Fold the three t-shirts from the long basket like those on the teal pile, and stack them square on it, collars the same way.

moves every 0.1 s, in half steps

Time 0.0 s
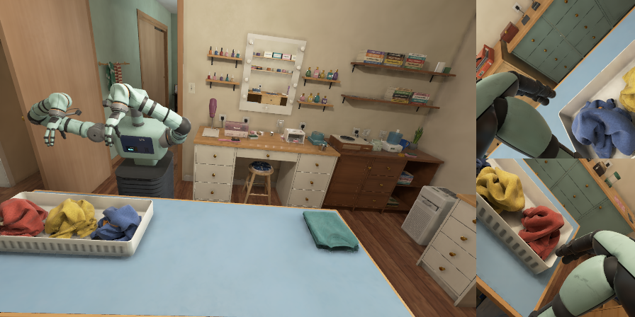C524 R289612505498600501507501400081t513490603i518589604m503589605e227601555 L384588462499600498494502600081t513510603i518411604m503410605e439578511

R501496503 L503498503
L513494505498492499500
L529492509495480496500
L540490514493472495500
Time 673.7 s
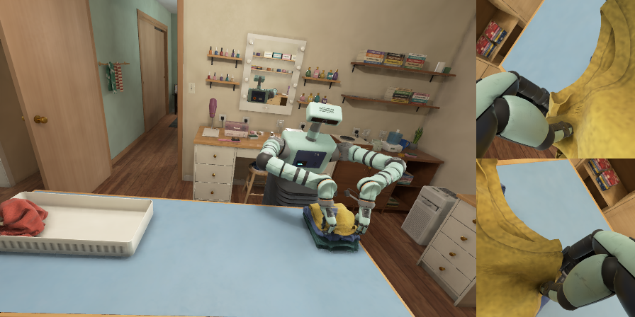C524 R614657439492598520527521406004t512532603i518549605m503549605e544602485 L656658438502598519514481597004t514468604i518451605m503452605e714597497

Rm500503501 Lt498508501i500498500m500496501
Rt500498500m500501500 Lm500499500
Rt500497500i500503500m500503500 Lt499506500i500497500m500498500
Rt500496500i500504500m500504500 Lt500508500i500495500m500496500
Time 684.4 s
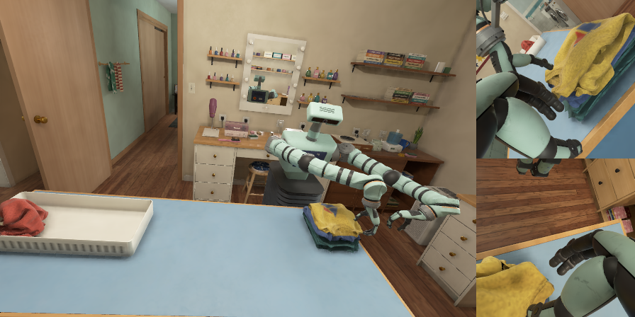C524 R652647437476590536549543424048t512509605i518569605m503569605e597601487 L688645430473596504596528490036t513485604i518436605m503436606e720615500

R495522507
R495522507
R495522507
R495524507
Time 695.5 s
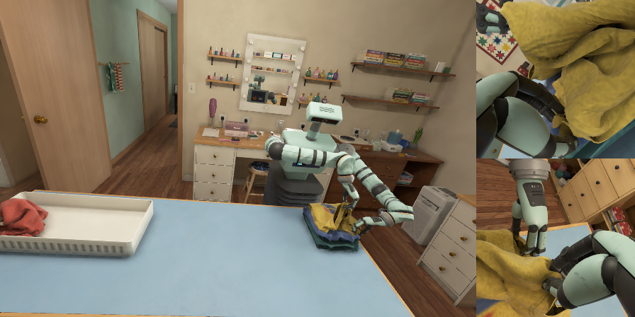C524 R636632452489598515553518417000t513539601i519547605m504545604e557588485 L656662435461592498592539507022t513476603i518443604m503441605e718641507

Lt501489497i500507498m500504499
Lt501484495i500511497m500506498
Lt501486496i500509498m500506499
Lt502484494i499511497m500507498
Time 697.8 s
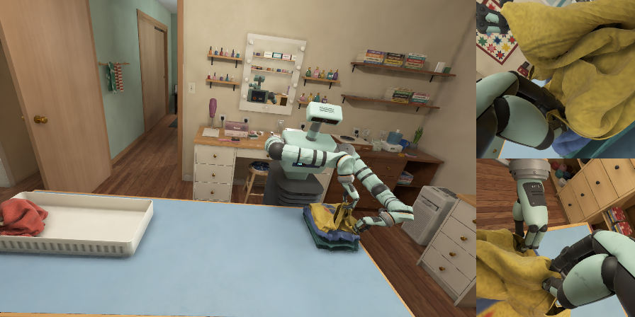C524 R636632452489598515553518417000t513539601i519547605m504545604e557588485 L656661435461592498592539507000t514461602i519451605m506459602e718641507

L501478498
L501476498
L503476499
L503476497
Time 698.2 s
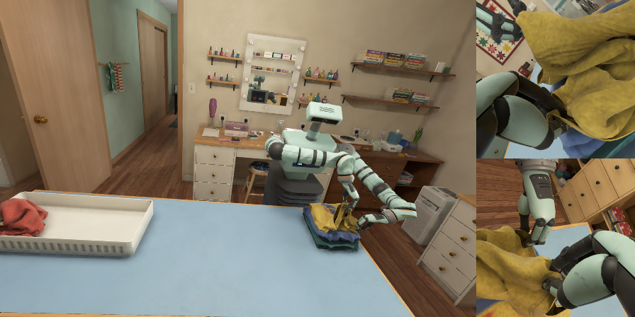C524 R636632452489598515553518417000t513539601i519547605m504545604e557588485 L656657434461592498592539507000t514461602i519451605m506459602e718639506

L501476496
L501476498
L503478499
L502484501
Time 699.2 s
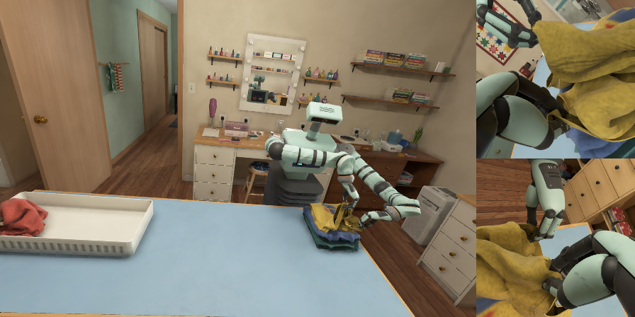C524 R636632452489598515553518417000t513539601i519547605m504545604e557588485 L657652433461592498592539507000t514461602i519451605m506459602e718636504

L510490485500496500500
L513486484500494500500
L512486486498494499500
L512486486498494499500
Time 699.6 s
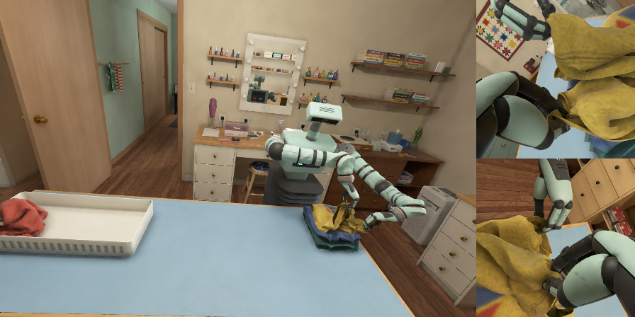C524 R636632452489598515553518417000t513539601i519547605m504545604e557588485 L660650429461592496591539511000t514461602i519451605m506459602e718634503

L513486484500494500500
L511488483500494500500
L511488483
L513488484498496499500
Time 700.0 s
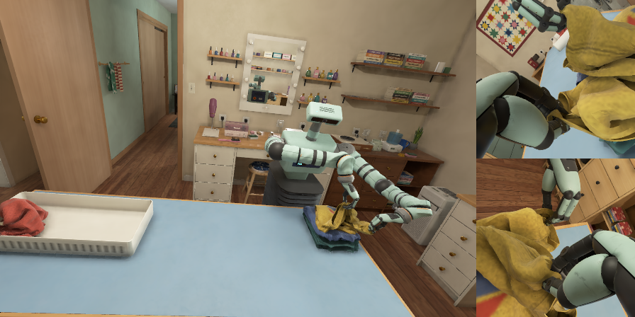C524 R636632452489598515553518417000t513539601i519547605m504545604e557588485 L663648424461592495591539514000t514461602i519451605m506459602e716631501

L512486487498494499500
L507490494
L502494501500498500500
hold
hold
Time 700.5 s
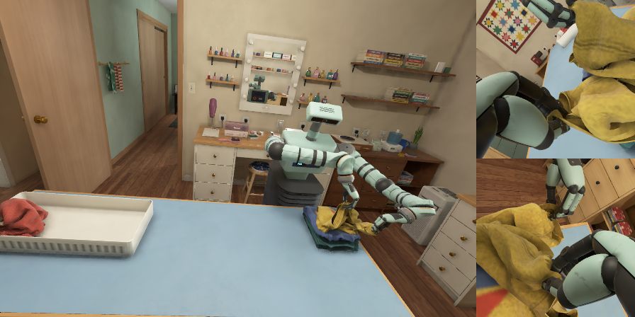C524 R636632452489598515553518417000t513539601i519547605m504545604e557588485 L665647423461592494591539516000t514461602i519451605m506459602e716629501

L499498502
hold
hold
L492506510500502500500
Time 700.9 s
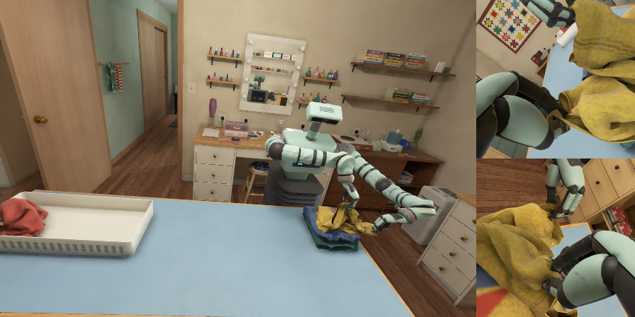C524 R636632452489598515553518417000t513539601i519547605m504545604e557588485 L665647423461592494591539516000t514461602i519451605m506459602e716629500

L487516516500504500500
L484520517500504500500
L484520517500504500500
L484520517500504500500
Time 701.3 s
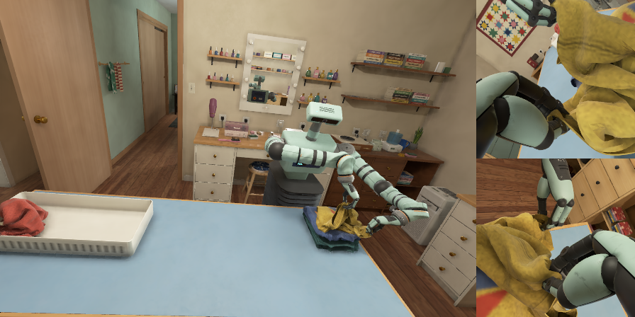C524 R636632452489598515553518417000t513539601i519547605m504545604e557588485 L662653426461592495591539513000t514461602i519451605m506459602e716633502

L485518516500504500500
L487520516500504500500
L487518516500504500500i497527485
L492508510t503478488i498521490m498504498
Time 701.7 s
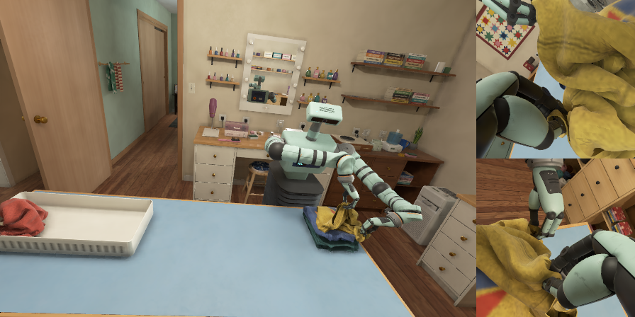C524 R636632452489598515553518417000t513539601i519547605m504545604e557588485 L659657429461592496591539511000t514461602i519451605m506459602e716637503

Lt500496498i498509497m498497501
L499498504t499509503i499499500m498491503
Lt500512503i500499500m499489503
Lt500512503i500498500m499490503
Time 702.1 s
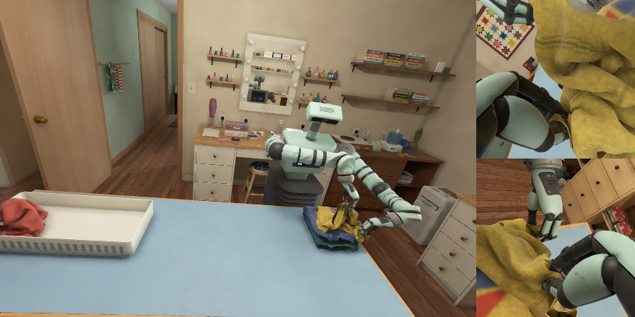C524 R636632452489598515553518417000t513539601i519547605m504545604e557588485 L659657429461592496591539511007t513470604i517450605m504450605e716637504

Lt500507501m500496501
Lt500502500i500499500
Lt500501500i500498500m500499500
Lt500504500i500495500m500496500
hold
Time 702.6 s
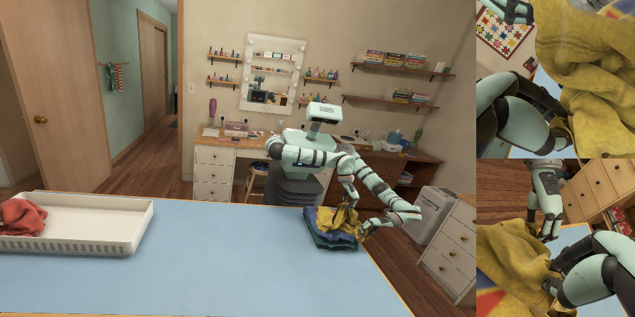C524 R636632452489598515553518417000t513539601i519547605m504545604e557588485 L659657429461592496591539511015t513475605i517447605m504446606e716637504

hold
hold
hold
Lt500502500i500498500m500498500
Lt500506500i500494500m500494500
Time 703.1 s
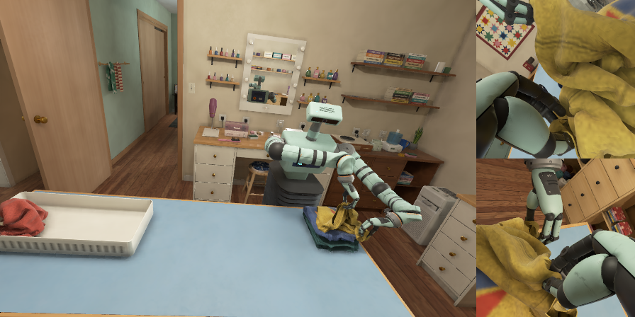C524 R636632452489598515553518417000t513539601i519547605m504545604e557588485 L659657429461592496591539511023t512478605i517443605m504443606e716637504

hold
hold
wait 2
Lt500502500i500499500m500499500
Lt500506500i500495500m500495500
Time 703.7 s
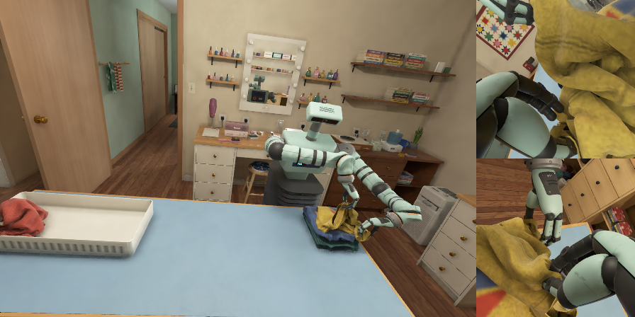C524 R636632452489598515553518417000t513539601i519547605m504545604e557588485 L659657429461592496591539511034t512484605i518437605m503437606e716637504

Li500495500
hold
hold
hold
L501494503
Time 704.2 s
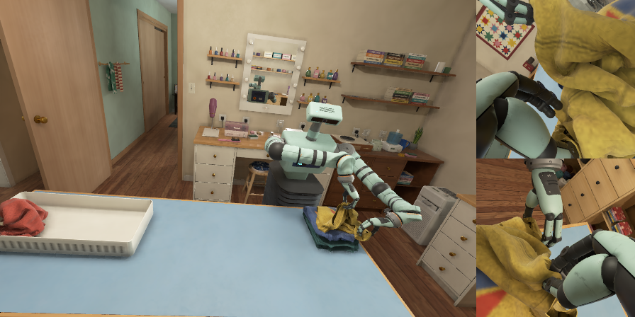C524 R636632452489598515553518417000t513539601i519547605m504545604e557588485 L659657429461592496591539511044t512489605i518433605m503433606e716637504

L510484502500498496500
L521474502500494494500
L525468503501490492500
L527468502501490492500
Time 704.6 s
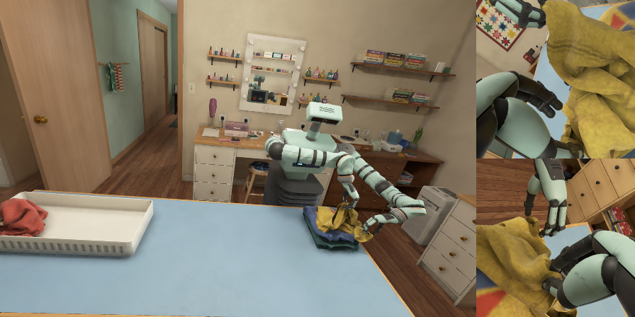C524 R636632452489598515553518417000t513539601i519547605m504545604e557588485 L664652429466594495593534516044t512489605i518433605m503433606e719634504

L525468502501492492500
L523468501501492492500
L523468501501490492500
R499496502 L525468503503490493500
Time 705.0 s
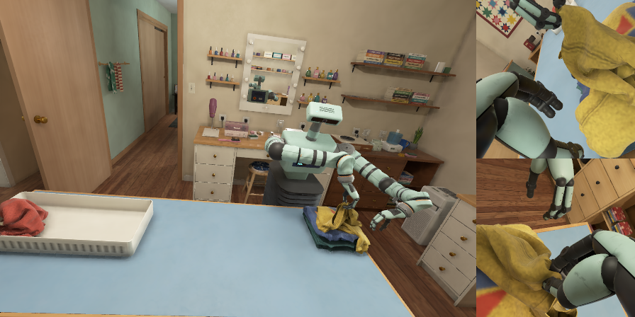C524 R636632452489598515553518417000t513539601i519547605m504545604e557588485 L670646428472596494593528523044t512489605i518433605m503433606e723630505

R506502496502500501500 L522462511504484489500
R512506487504502501500 L514456519508478486500
R513508484504502501500 L513454522510476485500
R513508484504500501500 L513454522510474485500
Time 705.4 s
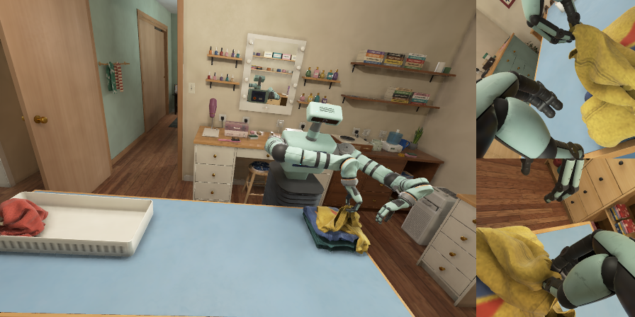C524 R639634449488598518552522417000t513539601i519547605m504545604e561589484 L675637432484599496590516540044t512489605i518433605m503433606e729622507

R513510484503502503500 L513454522510474485500
R513510484503502503500 L514452523510474485500
R513508484504502501500 L514452523511474483500
R513508484506502502500 L513454522509476482500
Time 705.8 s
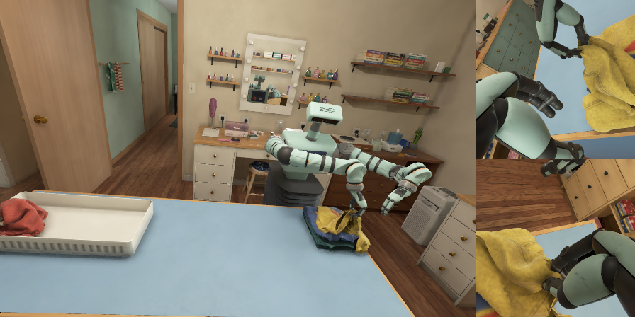C524 R642636445486596522550526418000t513539601i519547605m504545604e567591483 L680628437497600502581502558044t512489605i518433605m503433606e734612509

R513510484 L511454520509476484500
R513510484503500503500 L511452520510474485500
R513508484503502503500 L513452522510474485500
R515508484504502501500 L513456520509476484500
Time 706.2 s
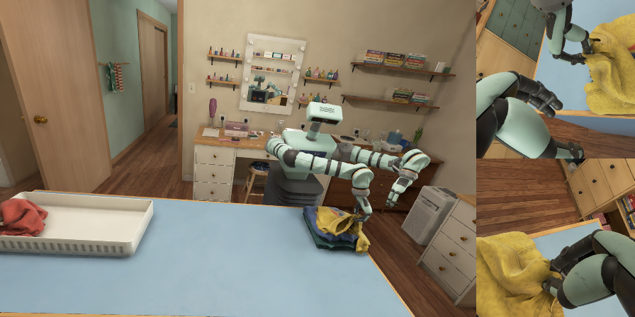C524 R645639441484595526549531418000t513539601i519547605m504545604e575594483 L685618442507599510567488573044t512489605i518433605m503433606e734600510

R512512487504502501500 L506472513506486490500
R508518490
R508520490502502501500
R508518490
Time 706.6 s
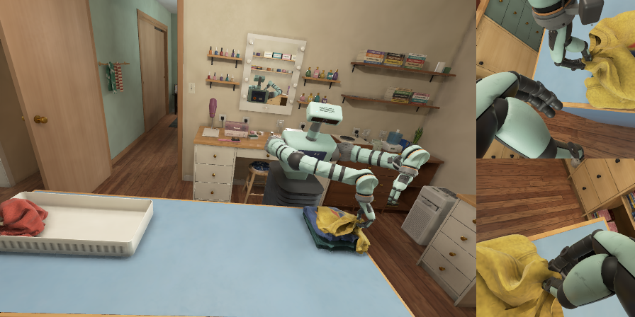C524 R648644438483594529547534419000t513539601i519547605m504545604e582597483 L685616443510599512564484575044t512489605i518433605m503433606e734596510

R503508497499500502500
R499500502499500502500
R497496503
hold
hold
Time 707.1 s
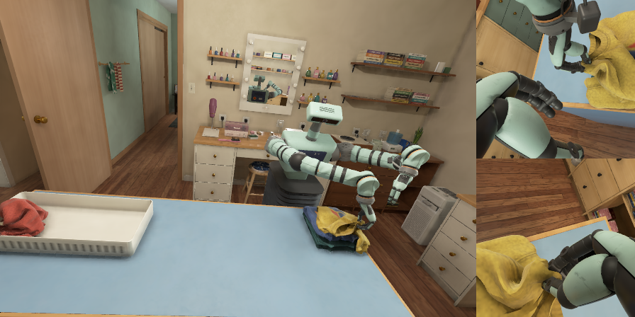C524 R649644437482594529547534418000t513539601i519547605m504545604e584598484 L685616443510599512564484575044t512489605i518433605m503433606e734596510

hold
hold
L497498503
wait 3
R501506498
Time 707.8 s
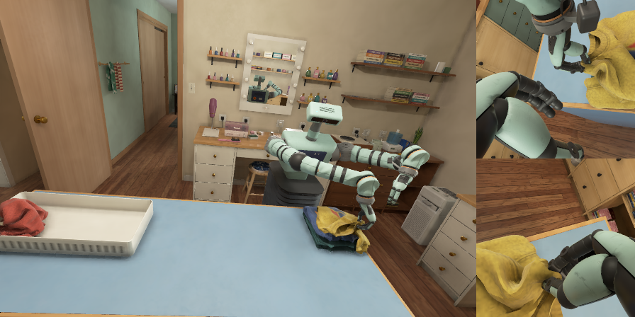C524 R649645437482594529547534418000t513539601i519547605m504545604e584598484 L685616443510599512564484575044t512489605i518433605m503433606e734597510

R506516491502502501500
R508520490504502501500
R507520492504502501500
R507518492502502501500
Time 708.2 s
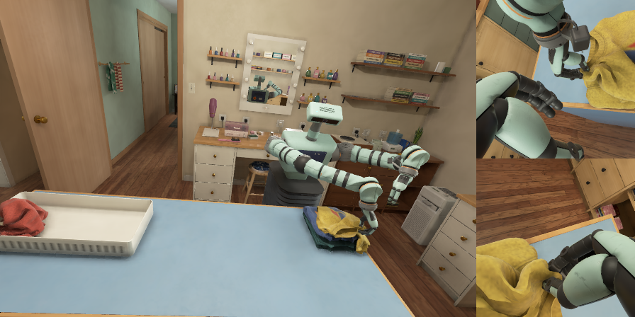C524 R651650434482593532545537419000t513539601i519547605m504545604e591601485 L685616443510599512564484575044t512489605i518433605m503433606e734597510

R505516493502502501500t505529481
R501510498t503521488i498481490m500492496
Rt501504499i498493497m499500499
Rt500490503i499503500m499505501
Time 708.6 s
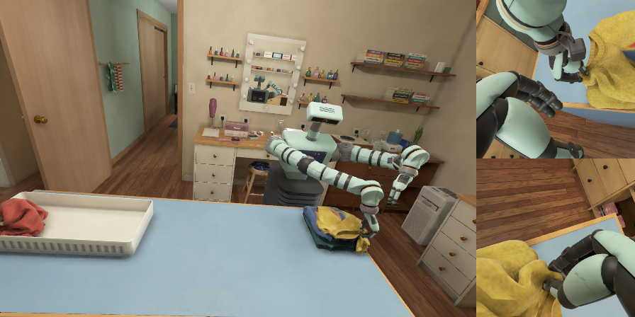C524 R652652433481593533545538419000t512538602i517548605m503547604e597603487 L685616443510599512564484575044t512489605i518433605m503433606e734597510

Rt500488503i500504500m500506501
Rt500487503m500505501
Rt500493501m500502500
Rt500498500
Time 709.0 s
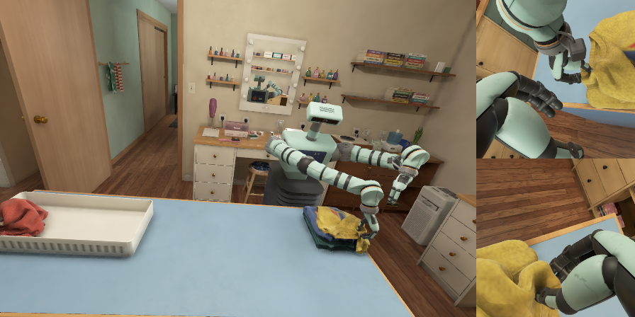C524 R652652433481593533545538419013t513526604i517552605m503552605e597603487 L685616443510599512564484575044t512489605i518433605m503433606e734597510

Rt500498500i500502500m500502500
Rt500496500i500505500m500505500
hold
hold
Rt500498500i500502500m500502500
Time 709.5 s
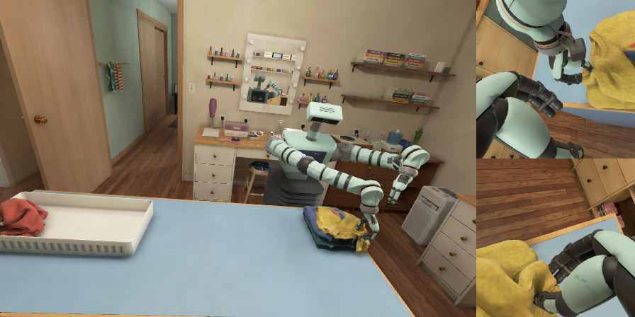C524 R652652433481593533545538419021t512523604i518556605m503556605e596603487 L685616443510599512564484575044t512489605i518433605m503433606e734597510

Rt500494500i500506500m500506500
hold
hold
hold
hold
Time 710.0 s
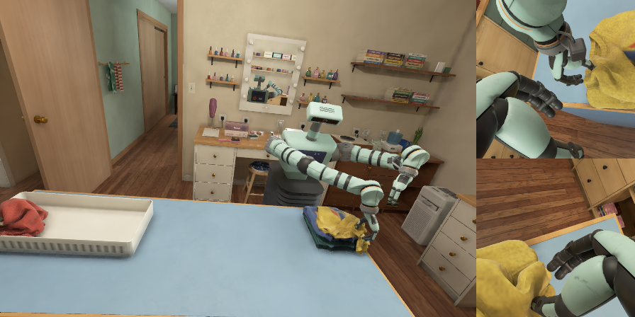C524 R652652433481593533545538419032t512517604i518562605m503562605e596603487 L685616443510599512564484575044t512489605i518433605m503433606e734597510

Rt500497500i500502500m500502500
Rt500494500i500505500m500506500
Ri500505500m500505500
hold
hold
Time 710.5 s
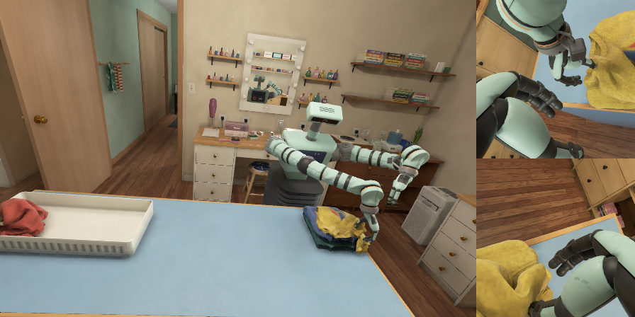C524 R652652433481593533545538419043t512512604i518567605m503567605e596603487 L685616443510599512564484575044t512489605i518433605m503433606e734597510

hold
R497496503498500499500
R501492496491500496500
R504488489486500492500
R507488483482500491500
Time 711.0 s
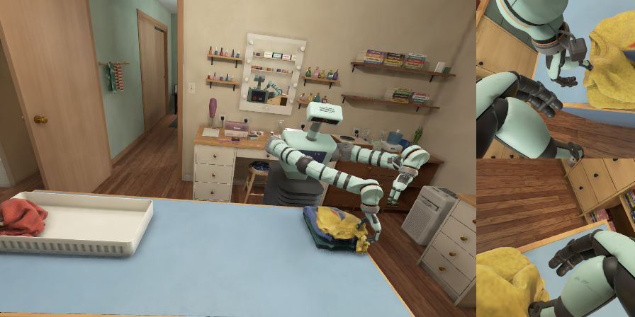C524 R653651430485595526546530416043t512511604i518567605m503567605e595603486 L685616443510599512564484575044t512489605i518433605m503433606e734597510

R507488481480500490500
R507488483481500488500
R506486485483500489500
R495472491490502494500
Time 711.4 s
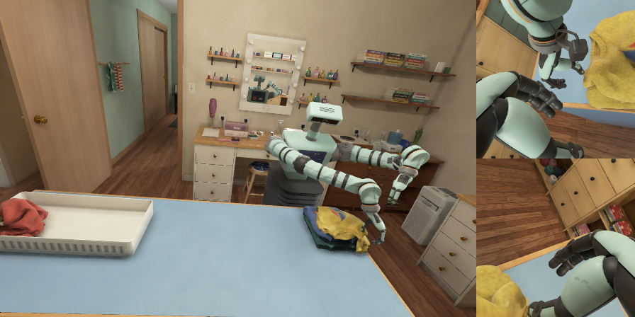C524 R656649426492599513547515413044t512511604i518567605m503567605e591602485 L685616443510599512564484575044t512489605i518433605m503433606e734597510

R485456500
R481450503498502499500e489472500
R481450503500504500500
R480448503
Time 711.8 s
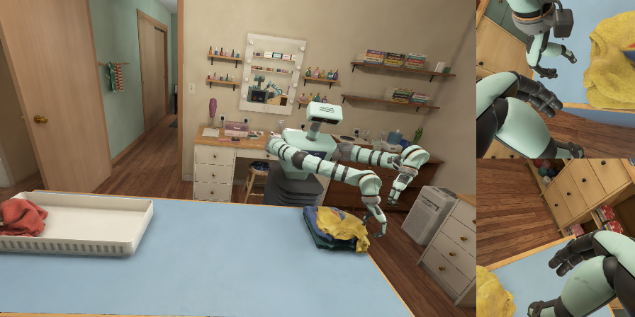C524 R652639425492599512545514412044t512511604i518567605m503567605e587596485 L685616443510599512564484575044t512489605i518433605m503433606e734596510

R474450505500504500500 L496496500
R454454514504504501500 L485492500503492499500
R433458522506502502500 L476488501505482498500
R424458528507502503500 L470486501505480498500
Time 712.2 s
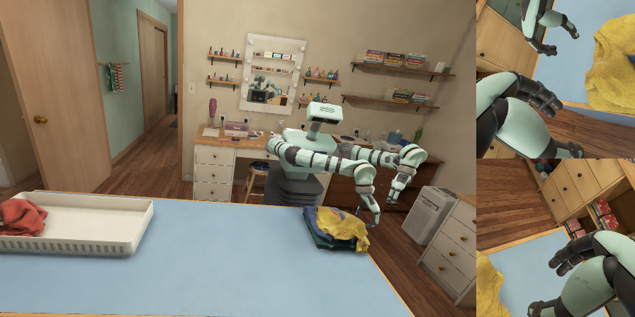C524 R641629428492599514543517411044t512511604i518567605m503568605e576590484 L682615443510598516557482580044t512489605i518433605m503433606e732595509

R421456531507504503500 L470486499503480497500
R423456529509504504500e434470508 L473486498503480497500
R424458528509502504500 L474484500505480498500e472480484
R425460526509502504500e443480514 L475486498505480498500
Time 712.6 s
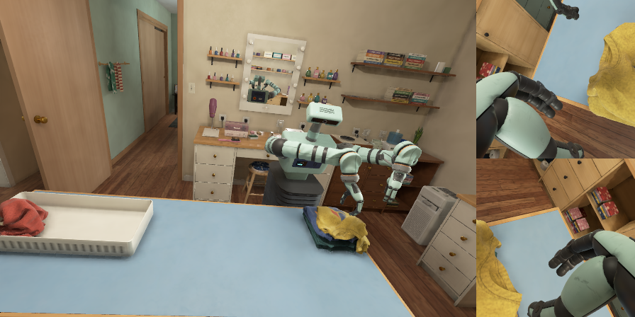C524 R625620434490598520541522411044t512511604i518567605m503568605e560583485 L677612443509597521544477587044t512489605i518433605m503433606e727591506

R424454528507502503500 L472482500503480497500
R423464529509502504500 L473490502506480496500
R425458526509504504500 L472486500505480498500
R425458526509504504500 L475486498503480497500
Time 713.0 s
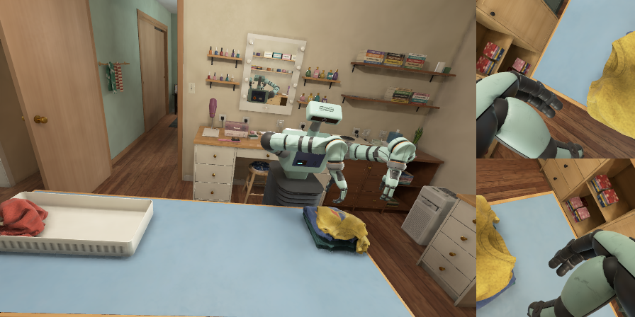C524 R608611440489596525538528412044t512511604i518567605m503568605e547578490 L671610443507596526529473592044t512489605i518433605m503433606e721585504

R429462525509502504500 L477488499503482497500
R456474517 L487490501503490499500
hold
R501496503 L501498503
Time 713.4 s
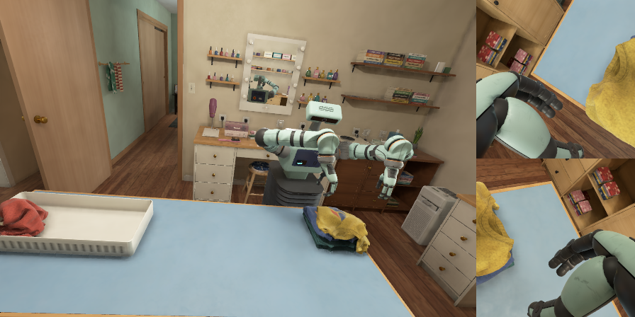C524 R600607443488595528537531412044t512511604i518567605m503568605e540576493 L668609443506596528523471593044t512489605i518433605m503433606e717582503

hold
hold
hold
L500496504
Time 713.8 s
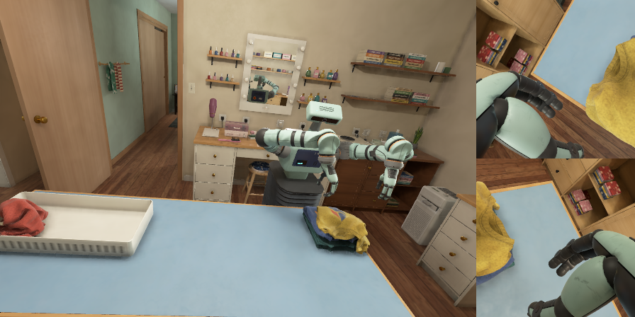C524 R600607443488595529537531412044t512511604i518567605m503568605e540576493 L668609443506596528523471593044t512489605i518433605m503433606e717582503

L502496505
hold
hold
hold
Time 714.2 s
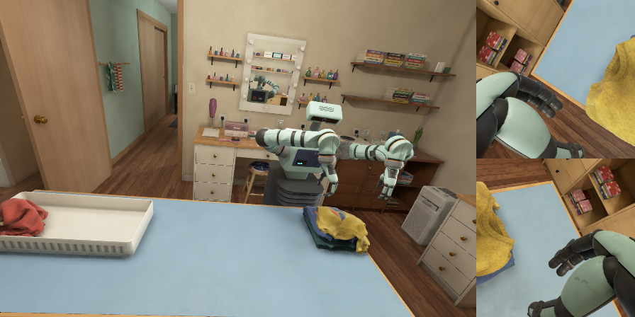C524 R600607443487595529537531412044t512511604i518567605m503568605e540576493 L669609444506596528523471593044t512489605i518433605m503433606e717582503

R510520497502512501500 L492516493503496499500i500499500m500499500
R521544491504524501500t501499500i500501500m500501500 L485536483505492498500
R522552487506528502500 L485544479506492500500
R522550489504530500500 L487544480506492500500t501501500i500499500
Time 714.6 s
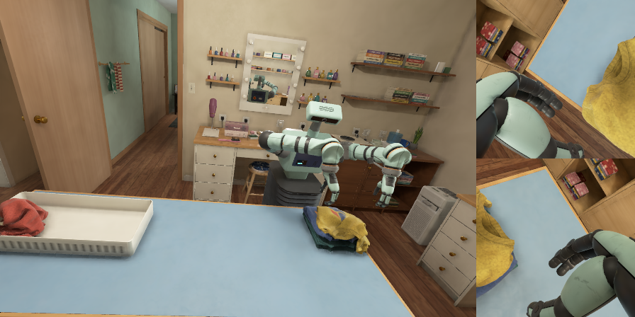C524 R605617440492594534521535409045t513511604i518568605m503568605e544578491 L666617440505594533518467593045t512489605i518432605m503432606e714585500

R523548492504530500500t500499500 L486542481507492499500
R523546492504528501500i500501500m500501500 L485540483504494500500t500501500m500499500
R523548490504528501500 L485542483504494500500
R523550490504528500500t500499500 L486544481505492498500t500501500i500499500
